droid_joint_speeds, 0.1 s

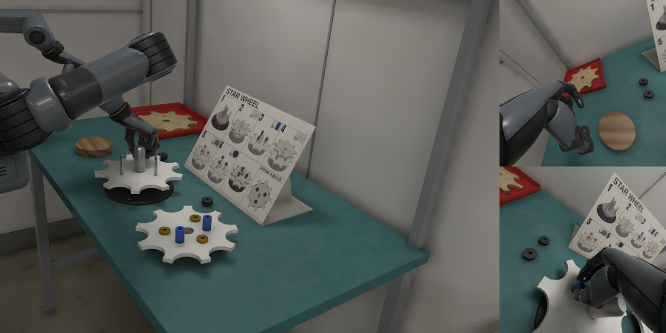R joints 110 35 -101 99 -106 77 -69, 505 30 952, -1 -1 -100, 93 -36 0, 15, tips 17 30 124, 25 61 125, 6 63 124, -14 43 57. L joints 102 124 -98 124 -92 55 -138, 465 341 1068, 4 -13 -99, -97 -25 -1, 21, tips 17 -20 108, 26 -72 109, 6 -44 74, -13 -40 66. Torso joints 635. Base. Camera -216 -1130 1539, 65 64 -41, 72 -68 9

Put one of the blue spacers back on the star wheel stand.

[0.02, 0.02, 0.01, 0.00, 0.02, 0.01, -0.03, 0.81, -0.002, -0.018, 0.001, 0.001, 0.019, 0.000, 0.000, 0.010, 0.001, 0.000, 0.000, 0.000, 0.00, -0.01, 0.00, 0.00, 0.00, 0.00, 0.00, 0.78, 0.000, 0.000, 0.000, 0.000, 0.000, 0.000, 0.000, 0.000, 0.000, 0.000, 0.000, 0.000, 0.001, 0.000, 0.000, 0.00]
